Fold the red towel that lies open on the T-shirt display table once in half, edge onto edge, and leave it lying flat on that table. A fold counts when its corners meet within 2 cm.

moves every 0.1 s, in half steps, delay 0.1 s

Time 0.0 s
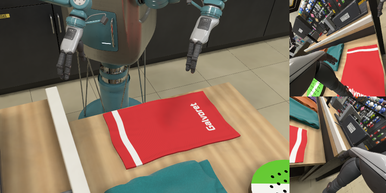C540 R444654467500600500462500407096t515488623i521606624m504606625e383594507 L545635457500600500538500592096t515512623i521394624m504394625e587593544

hold
R507504495500496500500t500506501i500494501m500494500 L488508489500496500500t500494501i500506501m500506500
R516510488500488500500t500511501i500489501m500488500 L471520469500488500500t500489501i500511501m500512500
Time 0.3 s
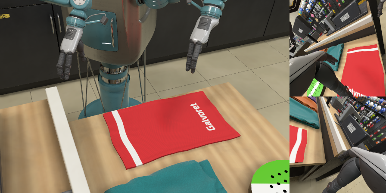C540 R444654467500600500462500407096t515488623i521605624m504606625e383594507 L545635457500600500538500593096t515512623i521395624m504394625e587593544

R523516480500478500500t500511501i500488501m500488500e505520494 L454534450500480500500t500489501i500512501m500512500
R530522476499474499500t500512500i500488500m500488500e505538491 L441542436497476500500t500488500i500512500m500512500
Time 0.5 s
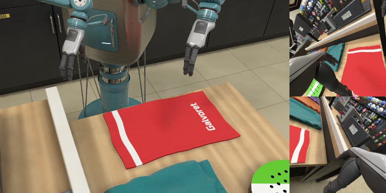C540 R446655466500600500468500405087t515496624i521597626m504598625e384595507 L541638453500600500533500595086t515504624i521403626m504402625e587592539

R535522473497472500500t500512500i500489500m500488500e507548490 L436544434497474500500t500488500i500511500m500512500
R538524473497470500500t500512500i500489500m500488500e508552491 L434544433497472500500t500488500i500511500m500512500
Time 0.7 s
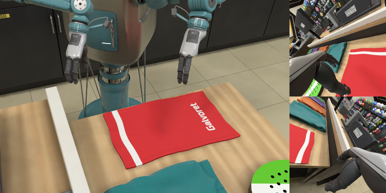C540 R449657464500600500475500403077t515501624i521592626m504593625e384598506 L536642448500600500526500597077t515499624i521408626m504407625e588592529

R535524473499470499500t500512500i500489500m500488500e505552494 L436546431497472500500t500488500i500511500m500512500
R533524473499470499500t500505500i500498500m500499500e507550495 L434546430497472500500t500489500i500511500m500512500
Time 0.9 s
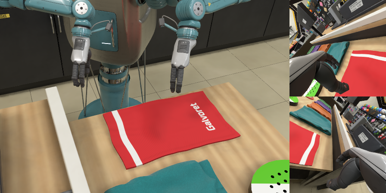C540 R454660460500600499489499401058t515510624i521583626m504583625e385604505 L528648439500600499514501599058t515490624i521417626m504417625e587597515

R534522474499470499500t501517498i500490499m500495499e511540497 L436546431497472500500t500490500i500511500m500511500
R533524476499470499500t500501500i500497500m500496500e511528497 L436546431497470500500t500491500i500506500m500505500
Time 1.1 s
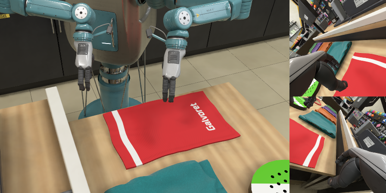C540 R457663457500600499500499400051t515514624i521580626m504581625e386609504 L521653432500600499504501600044t515483624i521424626m504424625e584606502

R530522476497470500500t500503500i500496500m500497500e510518498 L436548434497470500500t500498500i500504500m500504500
R527522479497470500500t499496500i500501500m500498500e510524498 L437550435499470499500t500497500e415574415
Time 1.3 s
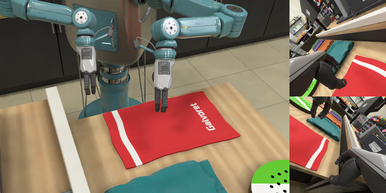C540 R461665454501600498511498401042t515520624i521575625m504577625e388612504 L514658424500600498492502600035t515478625i521428626m504428625e577617490

R533526476499470499500m500499500e516540501 L440552435499472499500t500498499i500504499
R538536473500470500500t500499500e528544499 L440556438499478499500t500491498i500507498m500504499
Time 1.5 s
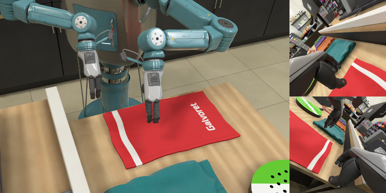C540 R464668452501600498522497402043t515518624i521575625m504577625e389614504 L507663417500600498481502598033t515478625i521430626m504430625e568625480

R539546468500472500500 L443562441499482499500t500499500i500499500m500501500
R538550470499472499500 L447566442497480500500i500497501m500499500
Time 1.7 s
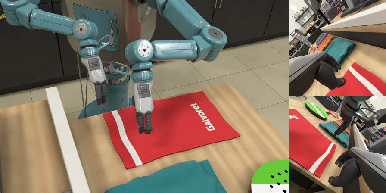C540 R468672449501600498532498405044t515518624i521576625m504576625e392619504 L501669411501600498474502597026t515473623i521434624m504431625e559631474

R531544477499476499500 L455558451497482500500
R523536483499482499500e524538506 L464546462499486499500i500499500m500499500
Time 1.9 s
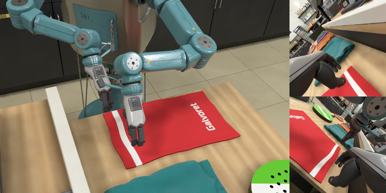C540 R472677446501600498542497409044t515518624i521576625m504576625e396622503 L495676405501600498467502594030t515475624i521430625m504431625e550636470

R514522491497490500500e514534505 L479528476499492499500
R506510497e506518503
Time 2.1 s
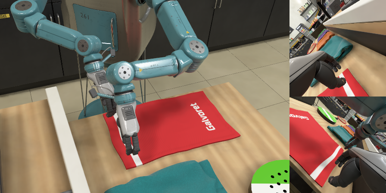C540 R474681444502600498547497412044t515518624i521576625m504576625e399626504 L492680401501600498462503593031t515476624i521430625m504430625e544639468

L500502497
hold
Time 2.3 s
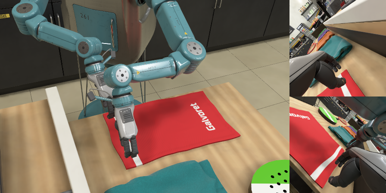C540 R474681444501600497547497412044t515518624i521576625m504576625e399628504 L491681401501600497462503592031t515476624i521430625m504430625e542640467

hold
R501516499503500500500 L501516501
R504538498 L503538503
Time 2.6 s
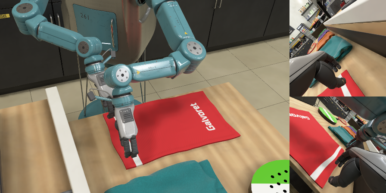C540 R474681444501600497547496412044t515518624i521576625m504576625e399628504 L491681400501600497462503592031t515476624i521430625m504430625e542640467

R504546498501500501500 L503548503
R503540500501500501500 L501540501
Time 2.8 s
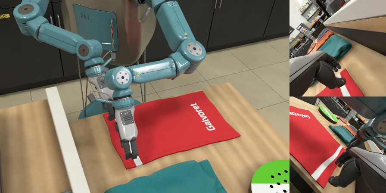C540 R475685444501600498547498412044t515518624i521576625m504576625e401630505 L492685401501600497462503592031t515476624i521430625m504430625e542641468

R503532500 L501530501
R500528500 L501528501
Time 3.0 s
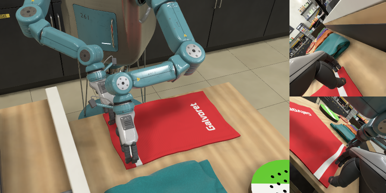C540 R475689444501600499548498412044t515518624i521576625m504576625e402632505 L492689401501600497462503592031t515476624i521430625m504430625e542643469

R500518500 L500520500
R500508500
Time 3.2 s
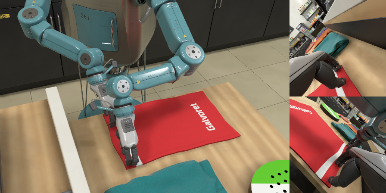C540 R475692444501600499548498412044t515518624i521576625m504576625e403633505 L492692401501600497462503592031t515476624i521430625m504430625e542644469

R500508500
hold
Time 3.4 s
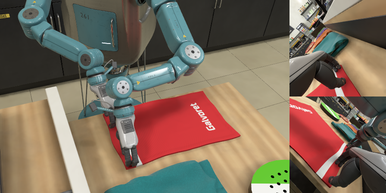C540 R475692444501600498547498412043t515518624i521576625m504576625e403633505 L492692401501600497462504592031t515476624i521430625m504430625e541644469

hold
R500506500t500504500i500496500m500496500 L499506501t500495500i500504500m500505500
R501504496 L499504504
R503504494i500496500m500495500 L497504506i500504500m500505500
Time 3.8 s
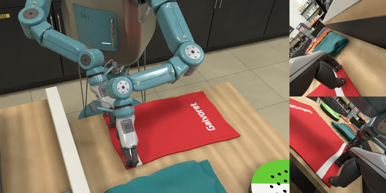C540 R475692444501600498547498412043t515518624i521575625m504575625e403633505 L492692401501600497462503592030t515475624i521431625m504431625e541644469

R504504493t500504500i500495500m500495500 L499504504t501495500i500505500m500505500
R504504493t500504500m500496500 L497504506m500505500
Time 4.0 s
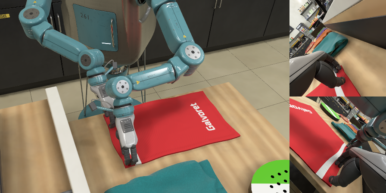C540 R476692443501600499548498412039t515519624i521573625m504573625e404633505 L492692402501600497462503593024t514473624i521433625m504434625e542644469

R503504494i500496500m500496500 L499504507t501496500i500505500m500505500
R501504493t501504500i500496500m500496500 L499504507t501496500i500505500m500505500
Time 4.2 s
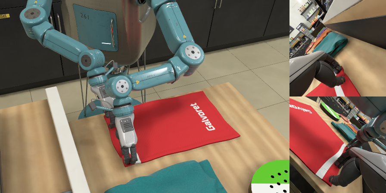C540 R476692442501600499548498412034t515521624i521569625m504570625e405633505 L491692402501600497462503592018t514470624i521436625m504437625e542644469

R502504491t501504500i500496500m500496500 L499504507t500496500i500505500m500505500
R504504493t500505500i500496500m500496500 L497504506t500496500i500505500m500505500e501494499
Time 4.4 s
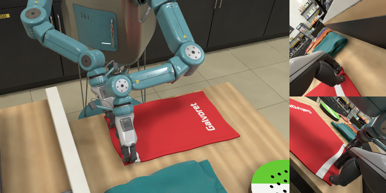C540 R476692442501600499547498412030t515522624i521567625m504567625e405633505 L491692403501600497462504592013t515468624i521439625m504440625e542644470

R504504493t500505500i500496500m500496500 L497504506t500496500i500505500m500505500
R504504493t500505500i500496500m500496500 Lt500496500i500506500m500505500
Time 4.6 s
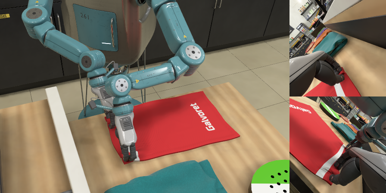C540 R477692441501600499548499412026t515524624i521564625m504565625e406633505 L491692404501600497462504592008t515465624i521442626m504443626e542644469

R504504493t500505500i500496500m500496500 L500504503t500496500i500506499m500506499
R502504491t500505500i500496501m500496501 Lt500495500i500508499m500506499
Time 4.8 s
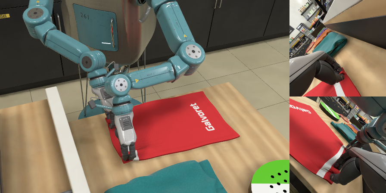C540 R477692440501600499548499412021t515526624i521562625m504562625e408633505 L491692404501600496462504592004t515464624i521444626m504445626e542644469

R502504491t500506500i500496501m500496501 Lt500494500i500508499m500507499
Rt500506500i500495500m500496501 Lt500499499i500508498
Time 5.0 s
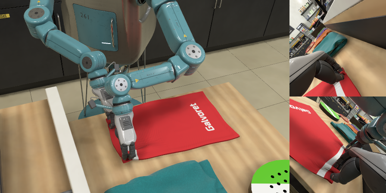C540 R477692440501600499548499412016t515528625i521559625m504559625e409633506 L491692404501600496462504592002t515464625i521445626m504447626e542644469

Rt500506500i500494500m500495500 Lt501487496i499510496m500506497
Rt500506500i500494500m500495500 Lt503472489i497519492m501511494
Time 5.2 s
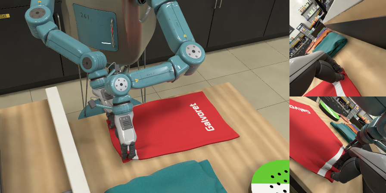C540 R478692439501600499548498412010t515531625i521556626m504556625e409633506 L491692404501600496462504592001t515464626i522447626m504448627e542644469

Rt500507500i500494499m500495500 Lt505459479i496526486m501514491
R496498499t500508499i500493498m500494500 L497498500t506457477i495528485m502515491
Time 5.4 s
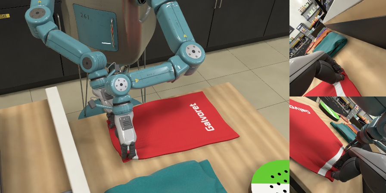C540 R478692439501600499548498412006t515533625i521553626m504554626e409633506 L491692404501600497462504592000t515464625i522448626m504449626e542644469

R489488498t500503499m500494499 L493488496t506458478i495526486
R481474497t501514496i499492497m500495498 L484474491
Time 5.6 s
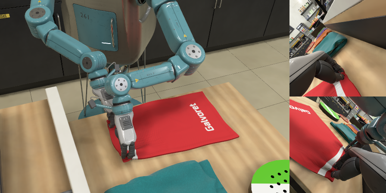C540 R478692439501600499548498412004t515533626i521552626m504552626e409632505 L491692404501600497462503592000t514463625i522449626m505449626e542644469

R477460496t503529489i498483493m501491495 L479458487i496527486
R477458496t505542480i497475487m501487492 L481456488t506458478i496528485
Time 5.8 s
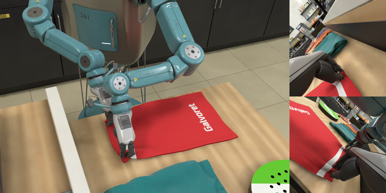C540 R476690439501600499547498412004t515532626i521551626m504551627e407631505 L490691404501600497462503592000t514463625i522449626m503450626e541643468

R481464497t506543477i497472485m501486491 L484462488
R486476498 L488476492m503514492
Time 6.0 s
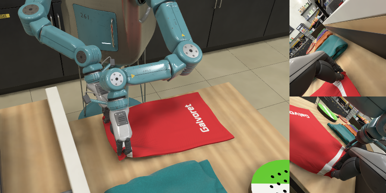C540 R473685438501600498547498412002t515534626i520550626m505551626e404629504 L487685402501600497462503593000t514463625i522449626m503451626e539641467

L496488496
R499498501 L501498499
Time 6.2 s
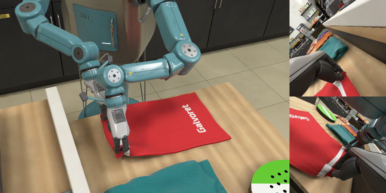C540 R472682438501600498547498412001t515535625i521550626m505551626e402627504 L486682401501600497462503593000t514463625i522449626m503451626e537641466

Rt505542478 Lm503514492
hold
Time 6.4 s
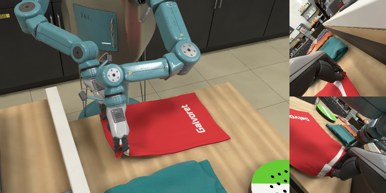C540 R472682438501600498547498412001t515535625i521550626m505551626e402627504 L485682401501600497462503593000t514463625i522449626m503451626e537640466

R499500501 L501500499
R490484496499500499500 L493484493497500503500
R477462490494500497500 L481462488495504506500t506457477
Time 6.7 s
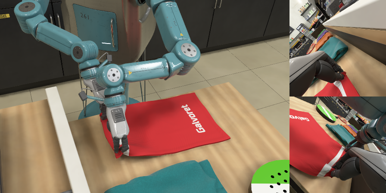C540 R472681438501600498547498412001t515535625i521550626m505551626e402627504 L485682401501600497462503593000t514463625i522449626m503451626e537640466

R465444485493502496500 L471440482495506509500
R459434482491502495500 L465430479495508509500
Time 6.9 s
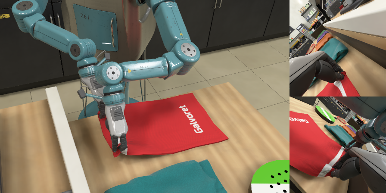C540 R469678437502600496547496412001t515535625i521550626m505551626e399625504 L483678400499600496463504593000t514463625i522449626m503451626e536639465

R459428479491502495500 L462426476493510510500
R459426479490502496500e459458501 L461428478493510510500e479468484
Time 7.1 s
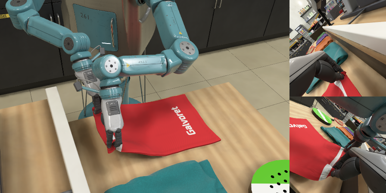C540 R465671435504600493546492412001t515535625i521550626m505551626e394622504 L480670398496600494466504594000t514463625i522449626m503451626e534637463

R458428481490504496500e458456505 L461426478492508512500
R458428481490504493500e462460506 L462426479492508512500
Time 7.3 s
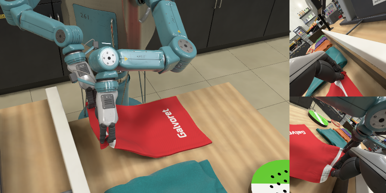C540 R461663432505599489546488412001t515535625i521550626m505551626e390618504 L475663395492599492469505595000t514463625i522449626m503451626e532634462

R459428479490502493500e465456509 L462428476493508510500
R461430481491502495500e467452510 L463428478493510510500
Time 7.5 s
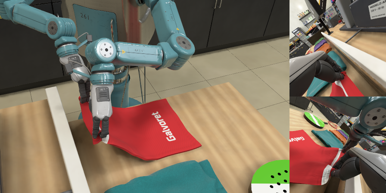C540 R457655430507599485544484412001t515535625i521550626m505552626e386614504 L471655393487599490471506596000t514463625i522449626m503451626e529631460

R464440483493502496500e474462508 L468440482495508509500
R472452486493502496500 L475452486496506507500
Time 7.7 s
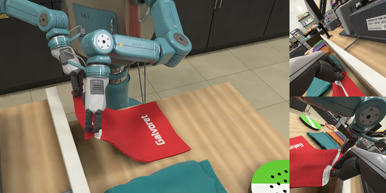C540 R453647428509598482543480412001t515535625i521550626m505552626e382608505 L467647391483598488475507596000t514463625i522449626m503451626e526627459

R484470491 L484470491496504504500
hold
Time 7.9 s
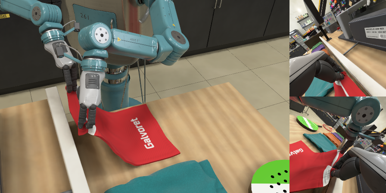C540 R449642426510597479542477412001t515535625i521550626m505552626e380606506 L464642389480597487476508597000t515463625i522449626m503451626e524625458

hold
L500502500
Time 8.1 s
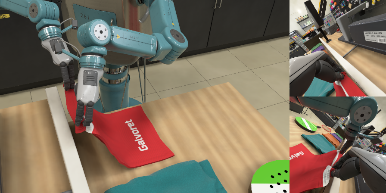C540 R449640426511597478542476412001t515535625i521550626m505552626e380605506 L463640389479597486477509597000t515463625i522449626m503451626e523624458

R499500501 L500500500
hold
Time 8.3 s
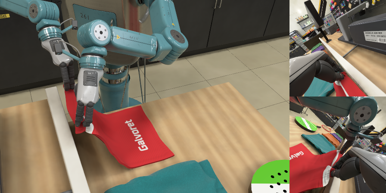C540 R449641425511597478542476412001t515535625i521550626m505552626e380605506 L463640388479597486477509597000t515463625i522449626m503451626e523624458

R500500500
hold
hold
